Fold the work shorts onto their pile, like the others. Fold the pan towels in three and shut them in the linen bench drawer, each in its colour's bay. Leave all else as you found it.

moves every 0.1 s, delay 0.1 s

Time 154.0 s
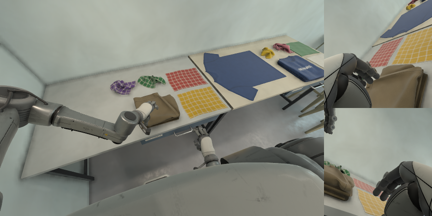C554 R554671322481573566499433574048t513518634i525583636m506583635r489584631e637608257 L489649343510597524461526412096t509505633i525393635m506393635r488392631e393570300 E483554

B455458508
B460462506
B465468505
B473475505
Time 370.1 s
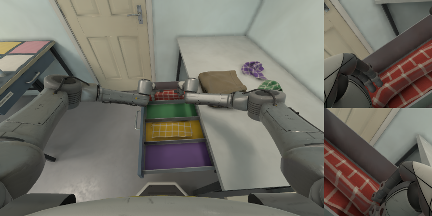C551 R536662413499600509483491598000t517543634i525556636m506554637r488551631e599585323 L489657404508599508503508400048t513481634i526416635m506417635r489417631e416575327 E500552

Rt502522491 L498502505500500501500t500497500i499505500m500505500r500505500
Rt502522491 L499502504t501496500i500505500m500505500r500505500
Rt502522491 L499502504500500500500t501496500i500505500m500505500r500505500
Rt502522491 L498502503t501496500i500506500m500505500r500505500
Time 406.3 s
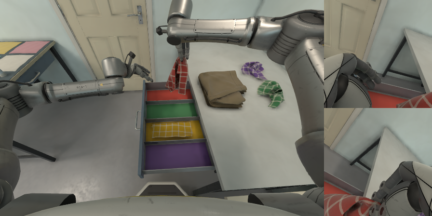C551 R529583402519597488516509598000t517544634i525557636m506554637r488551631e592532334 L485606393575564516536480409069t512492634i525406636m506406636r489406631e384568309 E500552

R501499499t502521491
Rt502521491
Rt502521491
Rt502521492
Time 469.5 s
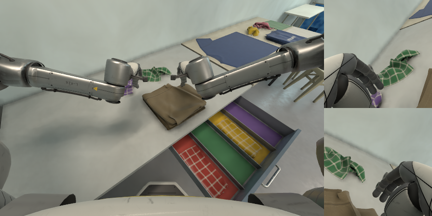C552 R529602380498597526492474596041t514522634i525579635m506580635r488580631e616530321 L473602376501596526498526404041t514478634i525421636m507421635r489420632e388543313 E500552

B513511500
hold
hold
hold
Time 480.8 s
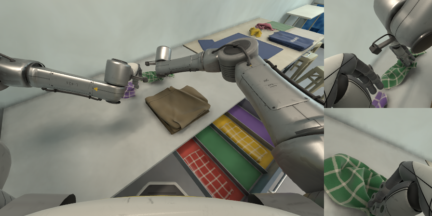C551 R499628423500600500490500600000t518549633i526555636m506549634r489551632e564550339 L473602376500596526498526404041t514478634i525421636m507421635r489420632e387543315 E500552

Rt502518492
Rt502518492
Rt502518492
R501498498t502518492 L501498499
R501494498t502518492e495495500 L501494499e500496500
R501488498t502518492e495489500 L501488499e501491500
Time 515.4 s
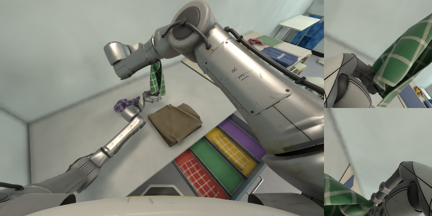C551 R492588409587544524473500596000t517542634i527554636m507555635r488551631e525529329 L497645394594513532533495406041t514478634i525421635m507421635r489420632e425636272 E500552

Rt502520492
Rt502520492
Rt502520492
Rt502520492
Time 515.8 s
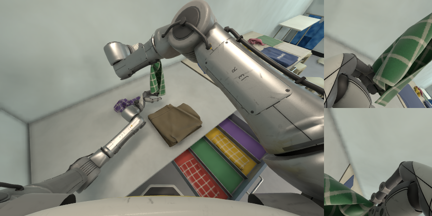C551 R492588409587544524473500596000t517542634i527554636m507555635r488551631e525529329 L497645394594513532533495406041t514478634i525421635m507421635r489420632e426636272 E500552

Rt502520492
Rt502520492
Rt502520492
Rt502520492
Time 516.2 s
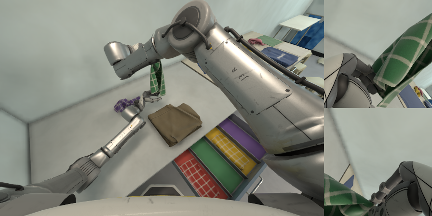C551 R492588409587544524473500596000t517542634i527554636m507555635r488551631e525529329 L497645394594513532533495406041t514478634i525421635m507421635r489420632e426636272 E500552

Rt502520492 L503499500
Rt502520492 L506499502
Rt502520492 L508499502
Rt502520492 L508499502
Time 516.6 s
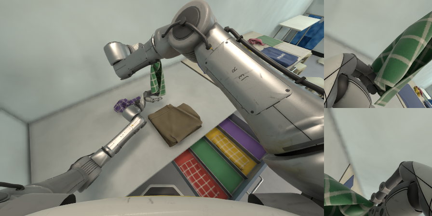C551 R492588409587544524473500596000t517542634i527554636m507555635r488551631e525529329 L499645395594513532533495406041t514478634i525421635m507421635r489420632e427636273 E500552

Rt502520492 L508499502
Rt502520492 L508499502
Rt502520492 L506499501
Rt502520492
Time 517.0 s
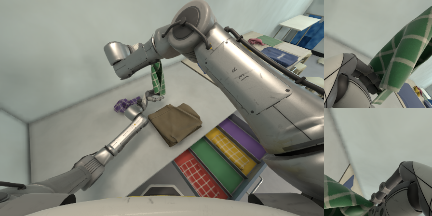C551 R492588409587544524473500596000t517542634i527554636m507555635r488551631e525529329 L502645396594513532533495406041t514478634i525421635m507421635r489420632e430636275 E500552

Rt502520492
Rt502520492
Rt502520492
Rt502520492
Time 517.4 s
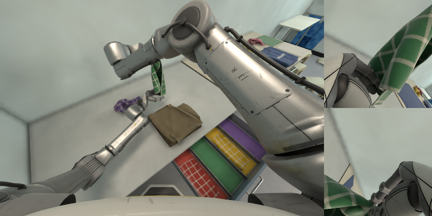C551 R492588409587544524473500596000t517542634i527554636m507555635r488551631e525529329 L502645396594513532533495406041t514478634i525421635m507421635r489420632e430637275 E500552

Rt502520492
Rt502520492
Rt502520492 Lt500501500r500501500
Rt502520492 Lt500497500i500504500m500503500r500505500
Rt502520492 Lt501496500i500505500m500504500r500506500
Rt502520492 Li500505500m500504500r500506500
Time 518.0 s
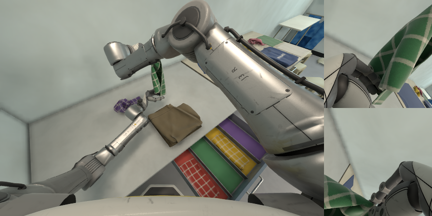C551 R492588409587544524473500596000t517542634i527554636m507555635r488551631e525529329 L502645396594513532533495406038t514477634i525423636m507423635r489423632e430637275 E500552

Rt502520492 Lt501497500i500505500m500504500r500506500
Rt502520492 Lt500497500i500505500m500504500r500506500
Rt502520492 Li500505500m500504500r500506500
Rt502520492 Lt500497500i500506500m500504500r500506499
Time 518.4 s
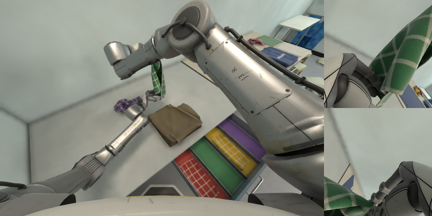C551 R492588409587544524473500596000t517542634i527554636m507555635r488551631e525529329 L502645396594513532533495406028t515473634i525430636m506428635r489431632e430637275 E500552

Rt502520492 Lt500497500i500506500m500504500r500506499
Rt502520492 Lt501497501i500506500m500504501r500506500
Rt502520492 Lt501496500i500506499m500504500
Rt502520492 Lt501496500i500506500m500505500r500505500
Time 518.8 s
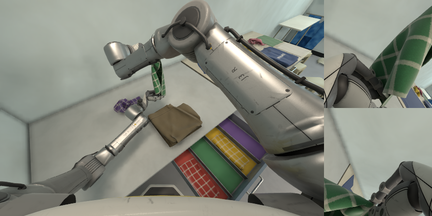C551 R492588409587544524473500596000t517542634i527554636m507555635r488551631e525529329 L502645396594513532533495406017t515469634i525438635m506433636r489439632e430637275 E500552

Rt502520492 Lt501495500i500505500m500506500r500506500
Rt502520492 Lt501496500i500505500m500505500
Rt502520492 Lt501496500i500506500m500505500r500505500
Rt502520492 Lt501495500i500505499m500506499r500505500
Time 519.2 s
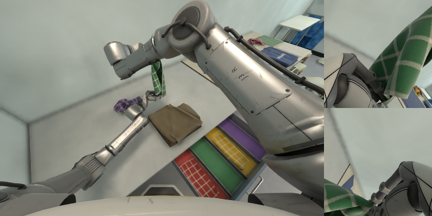C551 R492588409587544524473500596000t517542634i527554636m507555635r488551631e525529329 L502645396594513532533495406007t516464634i525443636m506439636r489444632e430637275 E500552

Rt502520492 Li500505499m500505500
Rt502520492 Lt501495500m500505500
Rt502520492 Lt501495500m500505500
Rt502520492 Lt501494500
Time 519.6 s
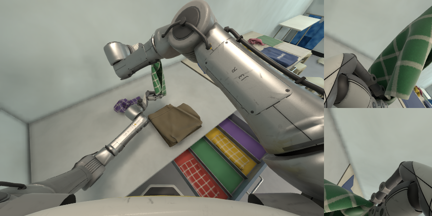C551 R492588409587544524473500596000t517542634i527554636m507555635r488551631e525529329 L502645396594513532533495406000t517460635i526447635m507445636r489449632e430637275 E500552

Rt502520492 Lt501493500
Rt502520492 Lt501492499m500503499
Rt502520492 Lt501492497i498504498
Rt502520492 Lt502485495i497508497m499506497
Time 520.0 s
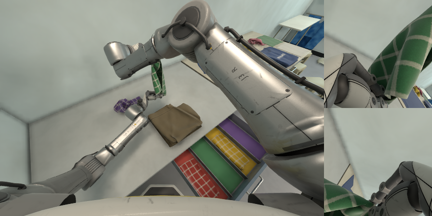C551 R492588409587544524473500596000t517542634i527554636m507555635r488551631e525529329 L502645396594513532533495406000t517458636i526446636m507446636r489449632e430637275 E500552

Rt502520492 Lt502479492i496512495m499508496
Rt502520492 Lt502479492
Rt502520492 Lt502479492
Rt502520492 Lt502479492
Rt502520492 Lt502480492
Rt502520492 Lt502480492
Rt502520492 Lt502480492
Rt502520492 Lt502480492
R502499498500500501500t502520492 L501498497t502479492
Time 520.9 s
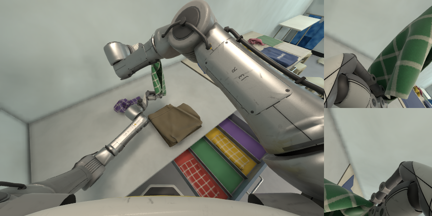C551 R492588409587544524473500596000t517542634i527554636m507555635r488551631e525529329 L502645396594513532533495406000t517457635i525447635m507448636r489449632e430637275 E500552

R502499498500499502500t502520492 L500496493500500501500t502479492
R502498498500498502500t502520492 L498493488500501503500t502479492
R503498498499497503500t502520492 L498491483500502505500t502479492e481498497
R503498498499496505500t502520492 L498490479500503506500t502479492
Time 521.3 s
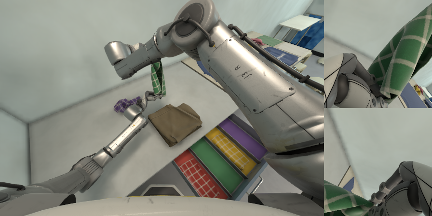C551 R492588409585546525471500596000t517542634i527554636m507555635r488551631e526527329 L501644393594516532533496406000t517457635i525447635m507448636r489449632e428637273 E500552

R503498498498496505500t502520492 L497489478500503506500t502479492
R504498498498496505500t502520492e512491502 L497488478500503506500t502480492
R504498498498495506500t502520492 L498488479500503507500t502480492
R505497497498495506500t502520492 L498489482500504507500t502480492
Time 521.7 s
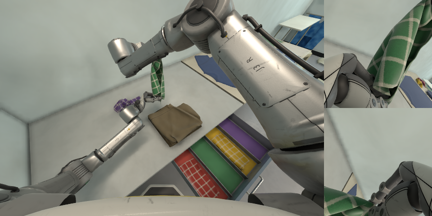C551 R493588409579553530464500593000t517542634i527554636m507555635r488551631e534522331 L499639382592526528529498404000t517457635i525447635m507448636r489449632e416635269 E500552

R506498497498495507500t502520492 L498490485500504508500t502480493
R508499498497495507500t502520492 L495491487500504509500t502480493
R511499497496494508500t502520492 L490491488500505510500t502480493
R514499496496493509500t502520492 L485491490500505511500t502480492
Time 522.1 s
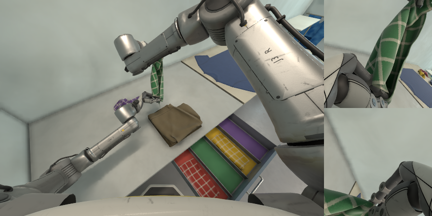C551 R494588408572561533458500591000t517542634i527554636m507555635r488551631e541518332 L497636377590536523525501403000t517457635i525447635m507448636r489449632e409632270 E500552

R517500495495493509500t502520492 L481491492500505511500t502480492
R521502495495493508500t502520492 L479491494500504511500t502480492
R522502495495493508500t502520492e539496501 L478491496500504511500t502480492
R522502495495493509500t502520492e538496499 L479491497499505512500t502480493
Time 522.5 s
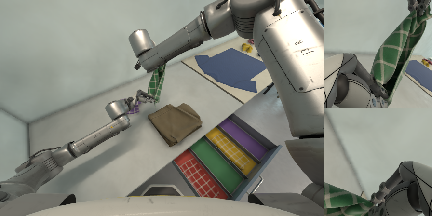C551 R501589407560571536448500585000t517542634i527554636m507555635r488551631e557515334 L489634374584551518519504402000t517457635i525447635m507448636r489449632e394621274 E500552

R521502495495493509500t502520492 L481490499500505512500t502480493
R520502495495494508500t502520492 L484490500500504512500t502480493e477464519
R520502494495494507500t502520492 L487488501501503511500t502480492e483467518
R520502492494494507500t502520492 L489487503501502512500t502480492e487469517
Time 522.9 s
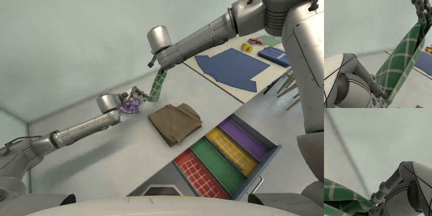C551 R508590406547580536440500580000t517542634i527554636m507555635r488551631e573513333 L480630374575564513512507401000t517457635i525446636m507448636r489449632e382607280 E500552

R519502490494494507500t502520492 L490486503502502512500t502480492e490471517
R519503488494494507500t502520492 L490484504502502512500t502480493
R519505487494494506500t502520492 L491483505502502512500t502480493
R519504487494494506500t502520492 L493482505501502512500t502480492
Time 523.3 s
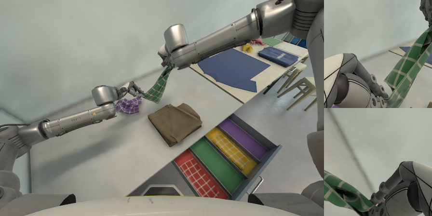C551 R517592401535588532432500573000t517542634i527554636m507555635r488551631e591513330 L474624376562577513507511401000t517457635i525446636m507448636r489449632e376592287 E500552

R519504487494494507500t502520492 L495481505501502512500t502480492
R518504487494494507500t502520492 L498481504502502512500t502480492
R516504487494494507500t502520492 L500481503502502512500t502480493
R515504487495494507500t502520492 L502481502501502512500t502480493
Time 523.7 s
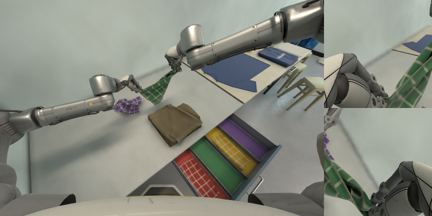C551 R522594396525593528426499567000t517542634i527554636m507555635r488551631e601515326 L472618378550586514503514401000t517457635i525446636m507448636r489449632e375583292 E500552

R514504487495495507500t502520492 L503481502501501512500t502480493
R513504487495496507500t502520492 L503480502502501512500t502480492
R512504487495496507500t502520492e515500491 L503478501502501512500t502480492
R512504487495496507500t502520492 L503478501501501512500t502480492
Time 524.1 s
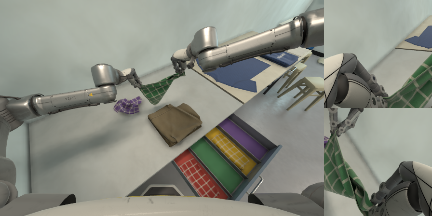C551 R527597391513597522422496562000t517542634i527554636m507555635r488551631e611516322 L472611379534593515499516401000t517456635i525446636m507448636r489449632e377575300 E500552

R511504486495496507500t502520492 L504478502501501512500t502481492e512477520
R511505486495496507500t502520492 L504479502501501511500t502481493e511477518
R509504487496497506500t502520492 L504481501502501510500t502480493e512481516
R506503490497497505500t502520493 L504484501501501508500t502480493e511487513
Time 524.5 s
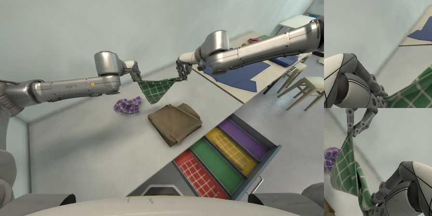C551 R531599385502599516419492557000t517542634i527554636m507555636r488551631e617516317 L472602381519597516495517402000t517457635i525446636m507448636r489449632e380565307 E500552

R504502492497498503500t502520493 L502488500501500506500t502480492e509490510
R502501495498499502500t502520493 L500493499501500504500t502481492
Rt502520492 Lt502481492
Rt502520492 L500498499t502480493
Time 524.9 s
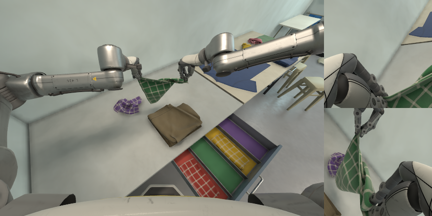C551 R532600383497599513418490556000t517542635i527554636m507555636r488551631e620516315 L473599381511598517493518402000t517456635i525446636m507448635r489449632e383560311 E500552

Rt502520492 Lt502480493
Rt502520493 L500499499t502480493
Rt502520493 Lt502480492
Rt502520492 Lt502481492
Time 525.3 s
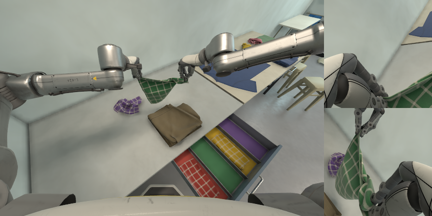C551 R532600383497599512418490556000t517542635i527554636m507555636r488551631e620516315 L473598381511598517493518402000t517456635i525446636m507448636r489449632e383560311 E500552

Rt502520492 Lt502481492
Rt502520492 Lt502480492
Rt502520492 Lt502480493
Rt502520492 Lt502480493
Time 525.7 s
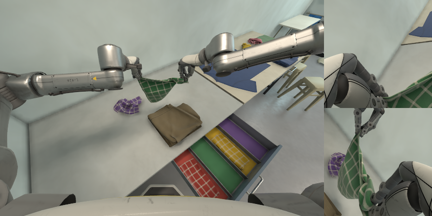C551 R532600383497599512418490556000t517542635i527554636m507555636r488551631e620516315 L473598381511598517493518402000t517457635i525446636m507449635r489449632e383560311 E500552

Rt502520492 Lt502480493
Rt502520492 Lt502480492
R499500498t502520492 L499499499t502480492
Rt502520492 Lt502480492
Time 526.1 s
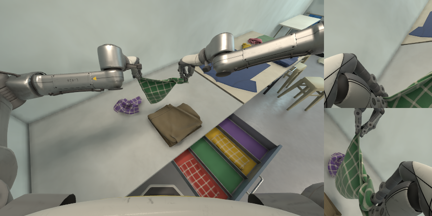C551 R532600383497599512418490556000t517542635i527554636m507555636r488551631e620516315 L473598381511598517493518402000t517456635i525446636m507448636r489449632e383560311 E500552

Rt502520492 Lt502480492
Rt502520492 Lt502480492
Rt502520492 Lt502480492
Rt502520492 Lt502480493
Rt502520492 Lt502480493
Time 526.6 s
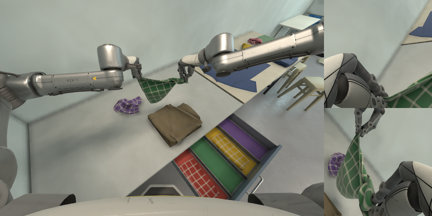C551 R532600383497599512418490556000t517542635i527554636m507555636r488551631e620516315 L473598381511598517493518402000t517456635i525446636m507448636r489449632e383560311 E500552

Rt502520492 Lt502480492
Rt502520493 Lt502481492
R500500499500501500500t502520493 Lt502481492
R500500499499503500500t502520492 Lt502480493
R499499500498505500500t502520492 Lt502480493
R498499500497508500500t502520492 Lt502480493
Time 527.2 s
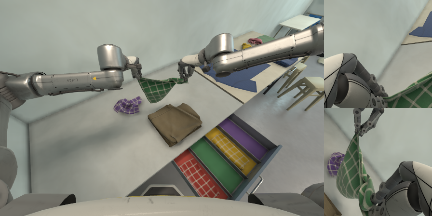C551 R532600383497599512419491558000t517542635i527554636m507555636r488551631e620517315 L473598381511598517493518402000t517457635i525446636m507449635r489449632e383560311 E500552

R498499500497510500500t502520492 Lt502480492
R499499500496512500500t502520492 Lt502481492
R499498500496513500500t502520492 Lt502481492
R498498500496514500500t502520492 Lt502480492
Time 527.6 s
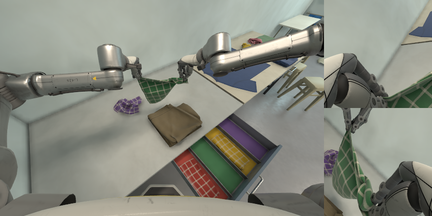C551 R532600383498600507428494569000t517542635i527554636m507555636r488551631e619518316 L473598381511598517493518402000t517456635i525446636m507448636r489449632e383560311 E500552

R498499501496514500500t502520492 Lt502480493
R498499501496513500500t502520492 Lt502480493
R498499501496513500500t502520492 Lt502480493
R499499502496513501500t502520492 Lt502480492
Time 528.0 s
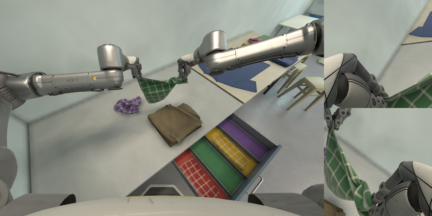C551 R531600384499600501443499582000t517542635i527554636m507555636r488551631e617519318 L473598381511598517493518402000t517456635i525446636m507448635r489449632e383560311 E500552

R499499502496513501500t502520492e490497506 Lt502480492
R499499501495514500500t502520493m499494497 Lt502480492
R499499501495514500500t502520493 Lt502480492
R499499501496513500500t502520492 Lt502480492
